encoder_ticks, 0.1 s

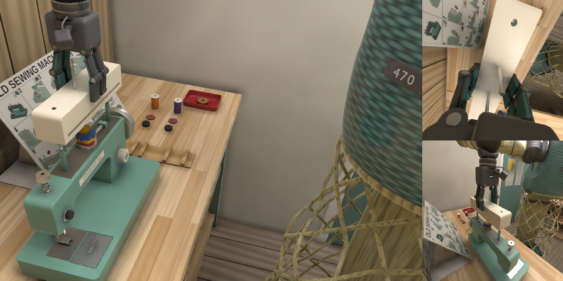R joints 133 80 35 127 88 76 -7, 536 -435 331, 0 0 -100, -77 64 0, 58. Torso joints 837. Base. Camera 634 264 694, -41 -70 -58, -89 45 9
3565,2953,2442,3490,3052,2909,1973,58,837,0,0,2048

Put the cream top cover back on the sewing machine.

3538,2948,2445,3486,3037,2889,1978,47,852,0,0,2048
